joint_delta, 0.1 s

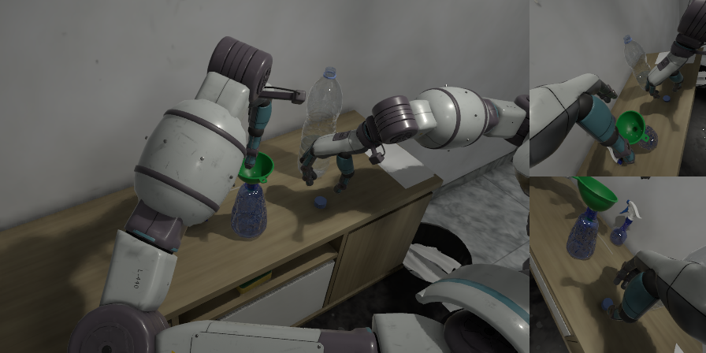R joints 110 42 -73 127 -124 79 -127, 642 -4 88, 0 0 -100, 87 50 0, 49, tips 22 23 153, 34 93 154, 9 93 154. L joints 110 55 -44 117 85 -89 17, 669 198 281, 0 0 -100, -77 64 1, 119, tips 21 14 152, 30 -130 154, 6 -130 154. Torso joints 304. Camera 30 639 889, 59 -44 -68, -54 -84 7

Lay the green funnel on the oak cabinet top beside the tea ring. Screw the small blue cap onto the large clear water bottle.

R499502500501498499500501t500500500i500500500m500500500 L500499499500499500501500i500500500m500500500
